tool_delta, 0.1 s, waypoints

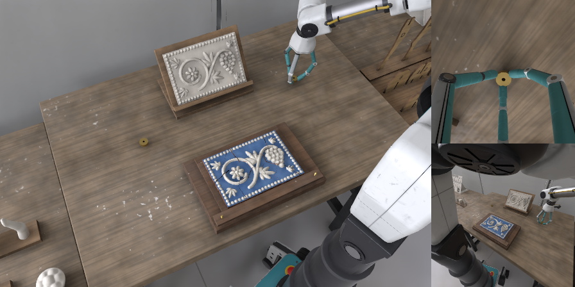R 281 979 919, 0 100 -1, 52 0 -85, 22, tips 0 -17 199, 15 9 199, -15 9 199. Base. Camera 997, 0 84 55, 100 0 0

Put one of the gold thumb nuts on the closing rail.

R500500494500500500486t500509498i487492496m511495497 B500500500
